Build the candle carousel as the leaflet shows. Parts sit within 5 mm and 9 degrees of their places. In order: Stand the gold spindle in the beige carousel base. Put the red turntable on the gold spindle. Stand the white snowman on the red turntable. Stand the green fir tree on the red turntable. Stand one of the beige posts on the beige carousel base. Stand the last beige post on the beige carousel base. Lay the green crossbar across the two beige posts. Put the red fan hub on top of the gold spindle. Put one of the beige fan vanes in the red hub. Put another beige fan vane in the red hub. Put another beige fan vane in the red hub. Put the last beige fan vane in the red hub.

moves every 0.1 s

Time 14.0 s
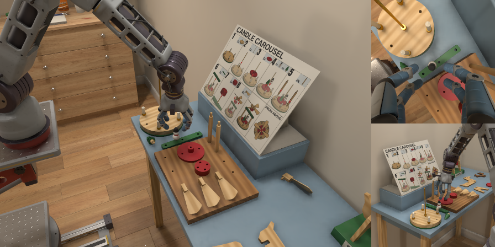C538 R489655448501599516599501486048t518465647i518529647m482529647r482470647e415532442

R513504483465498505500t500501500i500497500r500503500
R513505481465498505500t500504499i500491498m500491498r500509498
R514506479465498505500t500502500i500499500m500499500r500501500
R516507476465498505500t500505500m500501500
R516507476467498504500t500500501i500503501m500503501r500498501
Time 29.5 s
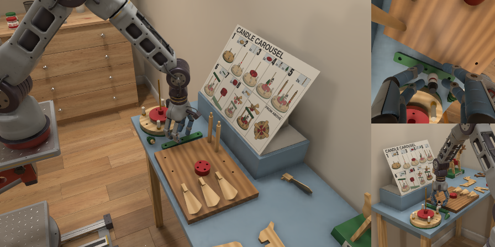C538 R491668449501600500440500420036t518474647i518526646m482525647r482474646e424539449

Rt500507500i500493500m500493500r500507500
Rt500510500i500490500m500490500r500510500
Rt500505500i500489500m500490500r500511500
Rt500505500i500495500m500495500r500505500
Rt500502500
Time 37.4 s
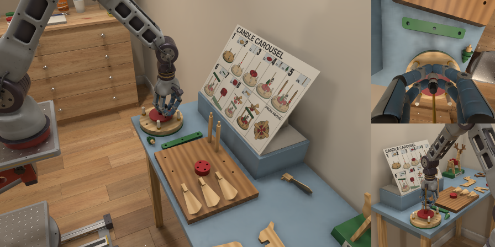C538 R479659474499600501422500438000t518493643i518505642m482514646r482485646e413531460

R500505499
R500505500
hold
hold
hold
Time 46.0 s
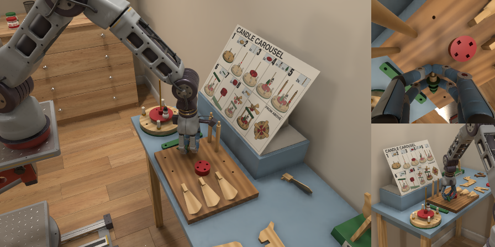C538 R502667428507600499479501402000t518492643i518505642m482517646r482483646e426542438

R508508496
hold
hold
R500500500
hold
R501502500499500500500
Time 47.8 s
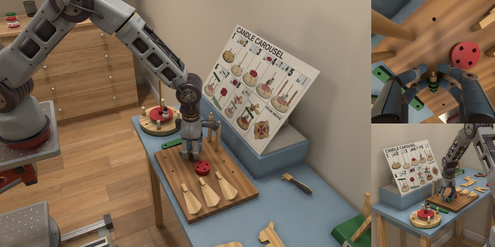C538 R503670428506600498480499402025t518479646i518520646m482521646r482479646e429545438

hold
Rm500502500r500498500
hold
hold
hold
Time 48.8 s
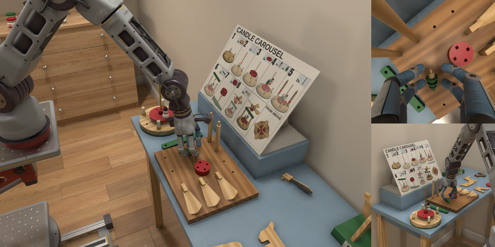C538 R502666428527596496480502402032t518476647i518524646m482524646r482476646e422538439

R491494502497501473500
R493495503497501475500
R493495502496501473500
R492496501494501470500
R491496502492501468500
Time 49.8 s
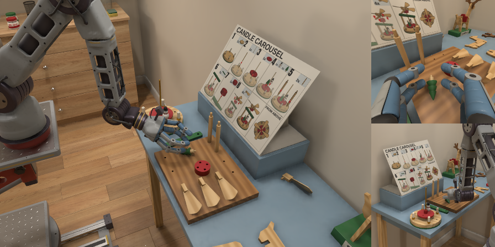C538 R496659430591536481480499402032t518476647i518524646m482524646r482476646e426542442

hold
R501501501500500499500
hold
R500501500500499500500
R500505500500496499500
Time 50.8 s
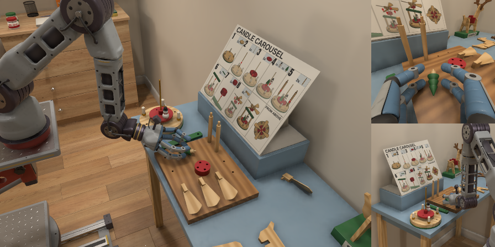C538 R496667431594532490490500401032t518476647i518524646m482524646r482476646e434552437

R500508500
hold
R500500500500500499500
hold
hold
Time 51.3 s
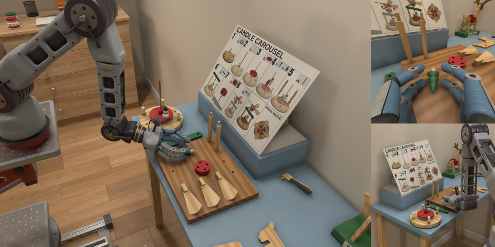C538 R496668430595531490490500400032t518476647i518524646m482524646r482476646e436554436

hold
Rt500503500i500497500m500498500r500503500
Rt500507500i500494500m500494500r500506500
Rt500510500i500491500m500491500r500509500
Rt500505500i500495500m500490500r500506500
Rt500505500i500495500m500495500r500505500
Rt500501500i500499500r500502500
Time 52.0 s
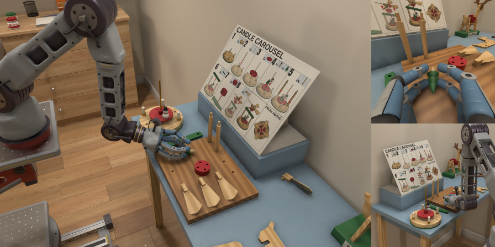C538 R496668430595531490490500400015t518485647i518516646m482516647r482483647e436554436

Rt500504498i500495498m500496498r500506498
Rt500508496i500489495m500489495r500512495
Rt500512495i500483493m500482492r500519492
Ri500486494m500482492r500519492
hold
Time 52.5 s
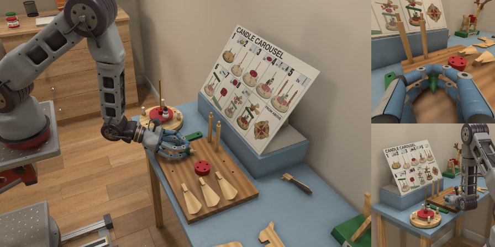C538 R496668430595531490490500400000t518494644i518505642m482514646r482486646e436554436

hold
Ri500492496r500517492
Rt500504498i500493497m500483493r500517493
Rm500484493r500516493
hold
R501497500
R501493500
R500488500
R500486500
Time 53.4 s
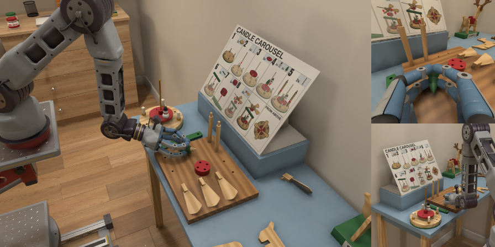C538 R496665430595531490490500400000t518493644i518505643m482514646r482485646e435552437

R500487500
R500493500
hold
hold
R490494512499496507500
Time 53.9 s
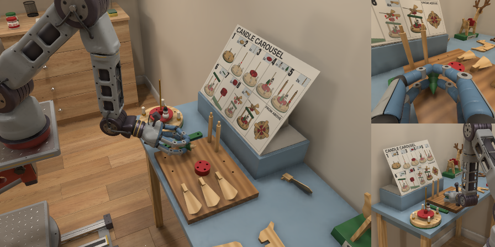C538 R496662431594532491490500400000t518493644i518505643m482514646r482485646e432549437

R480488525498492514500
R470481537495488520500
R468482540492485524500
R467479541490483526500
R469481539489482527500
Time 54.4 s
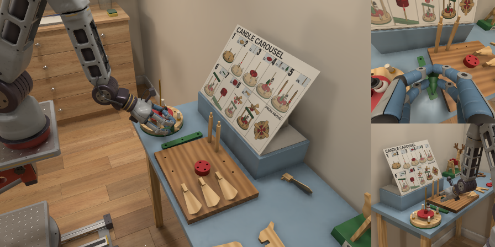C538 R481654449577563505515489402000t518493644i518505643m482514646r482486646e408527446

R471482537487481527500
R474484533487480526500
R481487525489484520500
R487492516490489514500
R490495515493491511500
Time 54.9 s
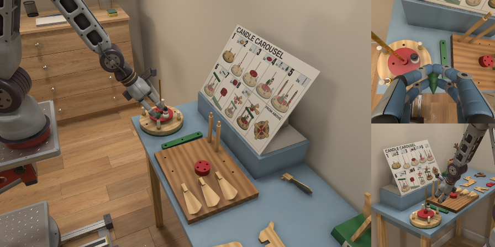C538 R469649462549587506545481413000t518493644i518505643m482514646r482486646e386517451

R491495515494491511500
R489494518493490512500
R485492523489487517500
R481488528485483521500
R480487530483481523500
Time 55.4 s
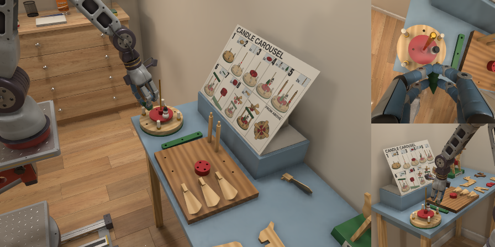C538 R461645473524597497568481429000t518493644i518505643m482514646r482486646e383516456

R478488531483481524500
R477489533482481524500
R477490534481482523500
R477493535481482523500
R486497536481483521500
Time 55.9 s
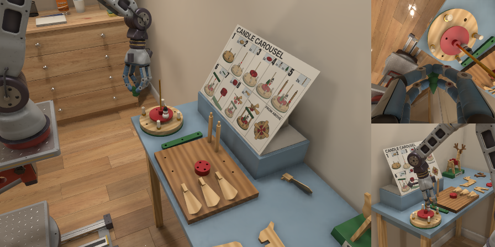C538 R449640488491594468591495459000t518493644i518505643m482514646r482486646e390520469

R508503537484488517500
R530511534489493511500
R541521521495497506500
R539527507
R532531493
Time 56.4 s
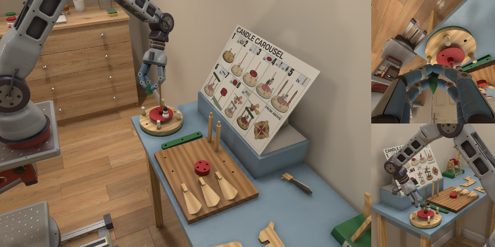C538 R463647498482587454595503468000t518493644i518505643m482514646r482486646e409536486

R523531487500500500500
R514528488
R508522494
R503512498
hold
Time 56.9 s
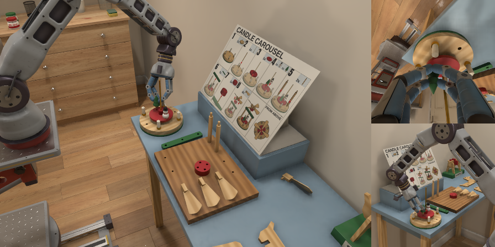C538 R469658495481587454595504468000t518493644i518505643m482514646r482486646e418544487

hold
hold
R500502501498500500500
R500504501497500500500
R500506501497500500500
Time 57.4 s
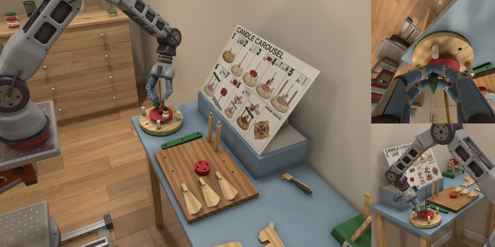C538 R469659495482586452595503468000t518493644i518505643m482514646r482486646e418545488

R499504500
R499505500
R500504500
R500503500
hold
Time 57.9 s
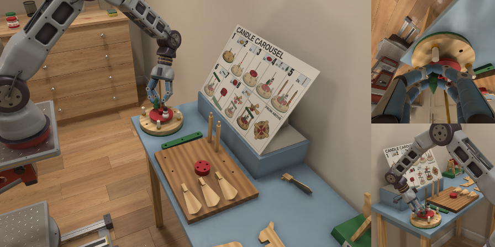C538 R468661495482585452595502468000t518493644i518505643m482514646r482486646e419546488

hold
hold
R500503500
R500505499
hold
R501501500
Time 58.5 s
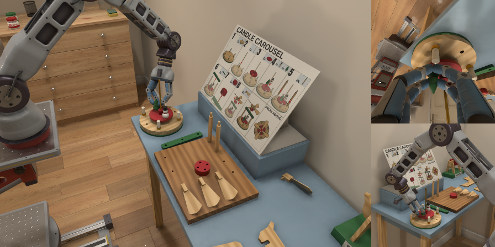C538 R468662495481585452595502468000t518493644i518505643m482514646r482486646e419546489

hold
hold
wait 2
Rt500502498i500495497m500486494r500514494
Rt500495501i500504501m500495498r500505498
Rt500487502i500514503m500505500r500495500
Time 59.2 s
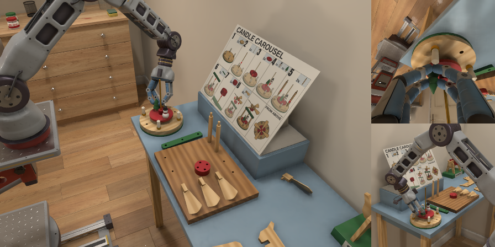C538 R469662495482586452595502468000t518492644i518506642m482514646r482485646e419546489

Rt500485503i500518504m500509501r500491501
Rm500510501r500491501
Rm500506501r500494501
Rr500498500
hold
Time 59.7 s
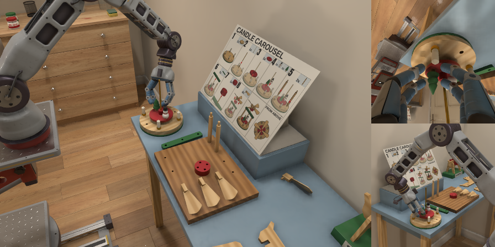C538 R469662495482586452595502468030t518477646i518523646m482524647r482476647e419546489

hold
hold
R500494501
R501484504
R502475506
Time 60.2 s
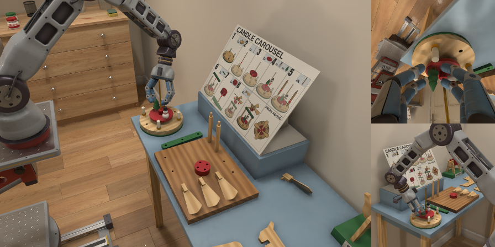C538 R469659495482586452595502468030t518477647i518523646m482524647r482476646e418545488

R502470505499499500500
R501463503499498501500
R501454502499496501500
R501447501500495500500
R501443500499494500500
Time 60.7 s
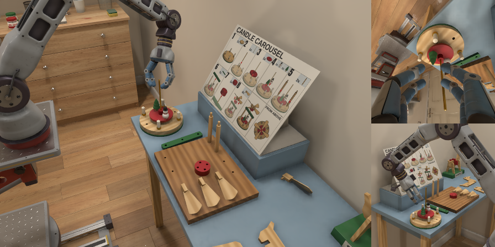C538 R469639497484585450596502473030t518477647i518523646m482524647r482476646e411538485

R508447492499494500500
R519457481498493500500
R530471469499492500500
R537487463499492500500
R541497460498492500500
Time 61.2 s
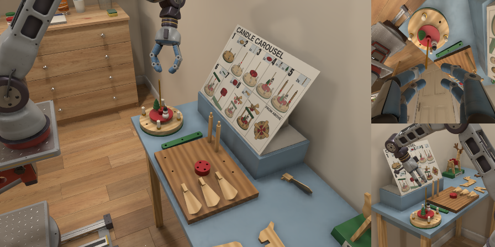C538 R480620486490585448599502485031t518477647i518523646m482524647r482476646e409533478

R542501459498491500500
R542500459498491499500
R542500458499491499500
R541500459499491499500
R541501459499491499500
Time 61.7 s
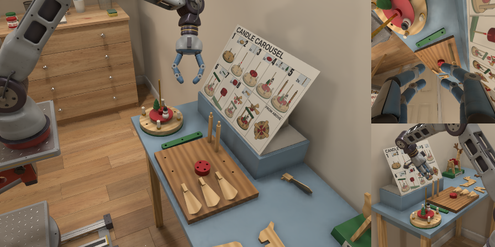C538 R501620465498583445600501499031t518477647i518523646m482524647r482476646e418537471

R540505460499492499500
R539514462499493499500
R531527470499493499500
R518543482499493499500
R507549492499495499500
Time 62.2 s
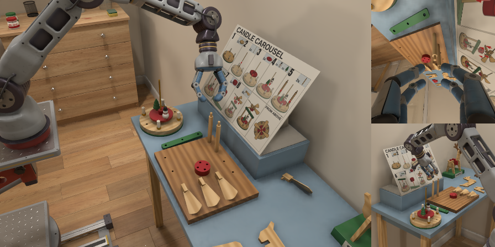C538 R517630449506583444599501511031t518477647i518523646m482524647r482476646e428545465

R501544498499496499500
R500529501
R499513501
hold
R500499500
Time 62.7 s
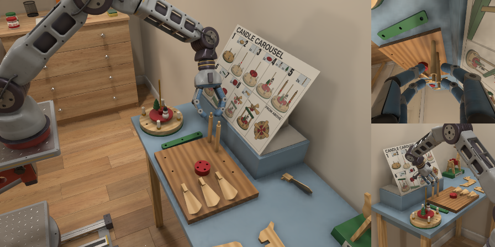C538 R518643448508582443599500515031t518477647i518523646m482524647r482476646e431549466

hold
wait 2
R501509494
R502517487
R502520485
R501515490
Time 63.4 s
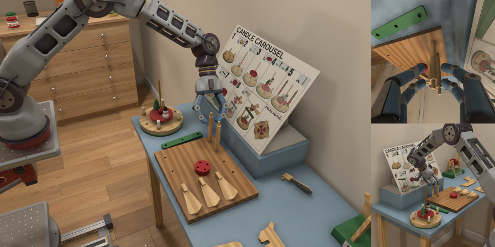C538 R519648445508582443599500515031t518477647i518523646m482524647r482476646e433551464

R500509495
R500503498
hold
hold
hold
Rt500503500i500497500m500496500r500503500
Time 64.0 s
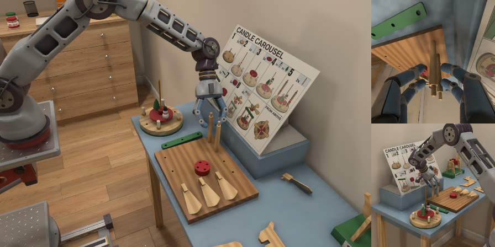C538 R519650443509582443599500515030t518477647i518523646m482524647r482476646e433552464

Rt500507500i500493500m500493500r500507500
Rt500510500i500490500m500490500r500510500
Rt500505500i500490500m500490500r500511500
Rt500505500i500495500m500495500r500505500
Rt500501500i500499500m500499500r500501500
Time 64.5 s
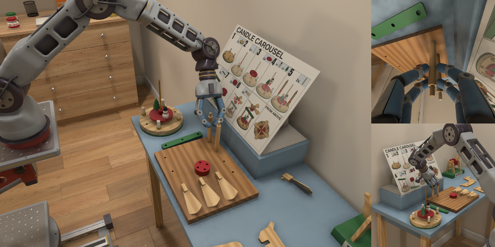C538 R519650444509582443599500515012t518486647i518514647m482513647r482487647e433552464

Rt500506498i500493497m500493497r500506497
Rt500511495i500485493m500486493r500513493
Rt500514493i500480490m500482491r500517491
Rt500513494i500481491m500488494r500512494
Ri500481492m500489495r500512496
Rt500513495m500489495
Rr500511495
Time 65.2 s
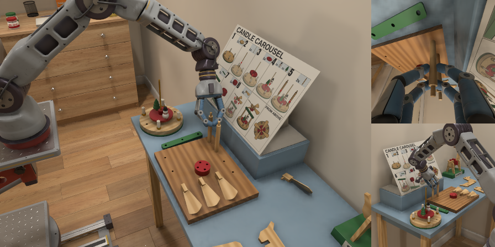C538 R519650444509582443599500515009t518488646i518513646m482506644r482495644e433552464

hold
R500496500
R500490500
R500484500
R500481500
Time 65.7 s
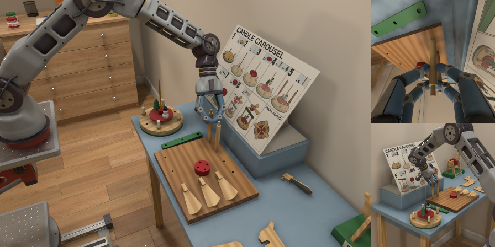C538 R519646443509582443599500515009t518488646i518513646m482506644r482495643e432550463

R500484500
R500491500
hold
hold
R491495513
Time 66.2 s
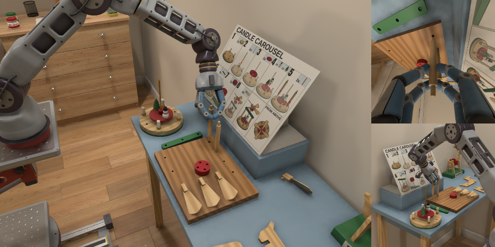C538 R519642444509582443599500515009t518488646i518513646m482506644r482495643e431548463

R482490526
R473484539
R470484543
R467482547
R467482547500500501500
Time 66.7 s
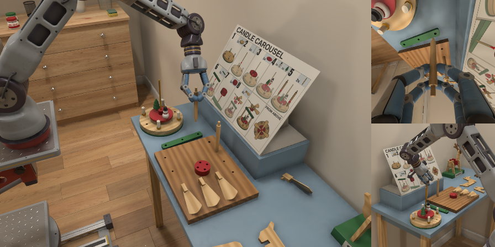C538 R505635464509582443599500515009t518488646i518513646m482506644r482495643e421541471

R468482547
R468484547
R467492547
R469502544
R476520534
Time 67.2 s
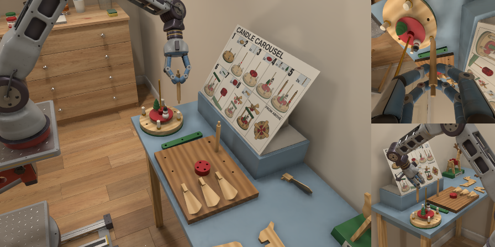C538 R489631487509582443599500515009t518488646i518513646m482506644r482495643e411536480

R484532522
R492534511
R496526505
R499515502
hold
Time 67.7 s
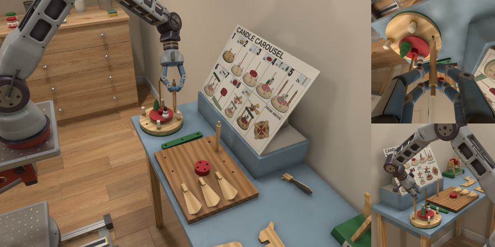C538 R486644491508582443599500515009t518488646i518513646m482506644r482495643e414540486

hold
hold
R500503500
R500506501
R500508501
R500507501
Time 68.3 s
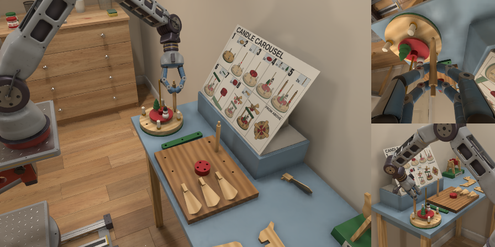C538 R486646492508582443599500515009t518488646i518513646m482506644r482495643e414541487

hold
hold
hold
R500503500501500501500
R499507499
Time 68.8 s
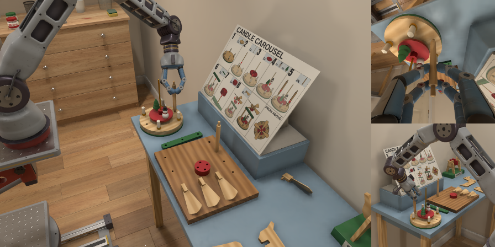C538 R486647492508583444599501515009t518488646i518513646m482506644r482495643e415541487

R499510499
R499509499501501500500
hold
R500502500
hold
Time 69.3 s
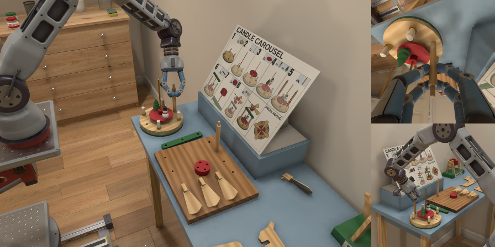C538 R485650491507583445599501514009t518488646i518513646m482506644r482495643e416542487

hold
Rt500510496i500485494m500491496r500508496
Rt500503499i500495499m500497499r500503499
Rt500499500i500501500m500501500r500499500
hold
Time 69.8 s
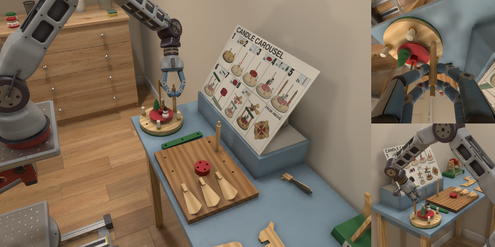C538 R485650492507583445599501514012t518487647i518515647m482507644r482493644e416542487

Rt500499500m500501500
Ri500501500r500499500
Rt500497500i500503500m500503500r500497500
Rt500493500i500507500m500508501r500491501
Rt500491500i500509500m500513502r500487502
